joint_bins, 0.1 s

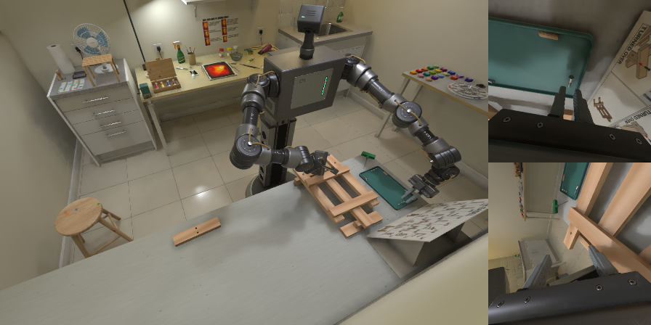R joints 82 37 -105 116 -28 16 -52, 389 -32 175, -28 77 -58, 51 -40 -77, 70. L joints 78 14 -126 20 -51 56 21, 668 277 45, -4 -46 -89, 100 -8 -1, 16. Torso joints 788. Base. Camera 921 -689 975, -64 26 -73, 40 92 -2

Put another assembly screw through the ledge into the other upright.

128 128 128 128 128 128 128 163 128 128 127 128 129 128 129 37 128 128 128 128
